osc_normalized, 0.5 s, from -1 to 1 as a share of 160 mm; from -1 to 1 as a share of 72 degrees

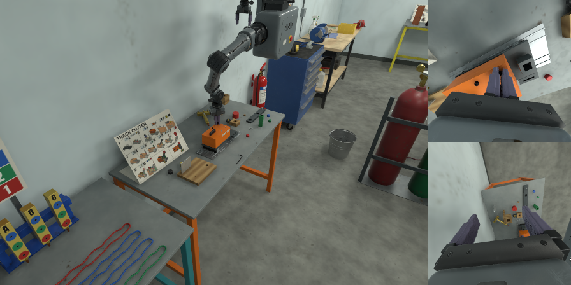R 341 -218 643, 0 0 -100, -100 0 0, 94. L 180 404 135, 0 0 -100, -61 -79 0, 8. Base. Camera -689 1750 1079, 46 -68 -57, -84 -55 -1

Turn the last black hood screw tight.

[0.000, 0.000, 0.000, 0.000, 0.000, 0.000, -1.00, 0.000, 0.000, 0.000, 0.000, 0.001, -0.131, 0.50, 0.000, 0.000, 0.000]
